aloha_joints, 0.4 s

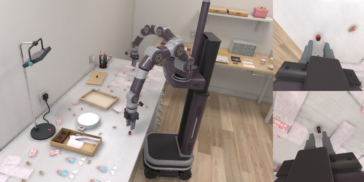R joints 52 66 21 56 0 37 102, 367 -581 60, 0 0 -100, -43 90 0, 24. L joints 35 45 39 76 0 21 1, 391 417 70, 0 0 -100, 58 -81 0, 33. Torso joints 755. Base. Camera 434 1526 986, -5 -86 -51, -100 1 7
[0.607, 0.782, 0.672, 1.327, 0.004, 0.363, 0.013, 0.35, 0.910, 1.144, 0.365, 0.985, 0.008, 0.644, 1.776, 0.25, 0.755, 0.000, 0.000, 0.000]

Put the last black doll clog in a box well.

[0.610, 0.822, 0.672, 1.299, 0.004, 0.352, 0.011, 0.35, 0.909, 1.188, 0.358, 0.955, 0.007, 0.640, 1.789, 0.25, 0.755, 0.000, 0.000, 0.000]
